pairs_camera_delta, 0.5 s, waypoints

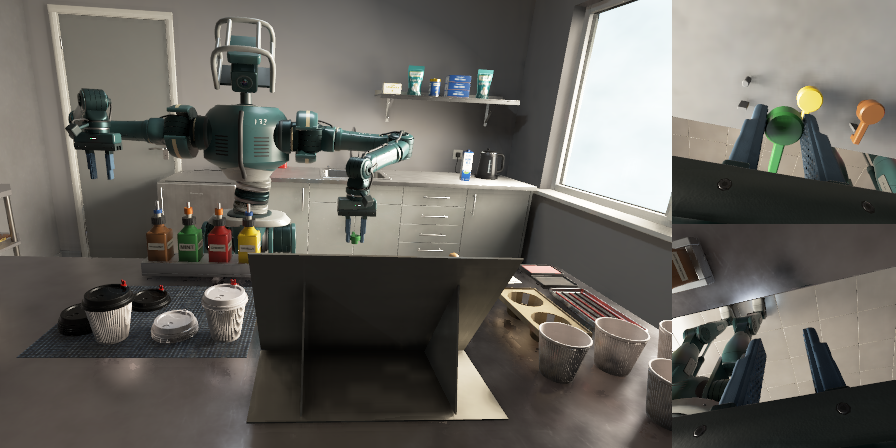R -684 -143 1143, -5 96 27, -100 -3 -8, 36. L 56 42 1167, -4 96 27, -100 -2 -7, 31. Base. Camera 467, 5 -96 -27

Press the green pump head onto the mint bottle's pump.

R: position x=+0 y=+0 z=+0 | L: position x=-157 y=-106 z=-44 rotation rx=+0.1 ry=+0.0 rz=+0.1 grip=-30 | base forward=+0 left=+0 turn_left=+0.0
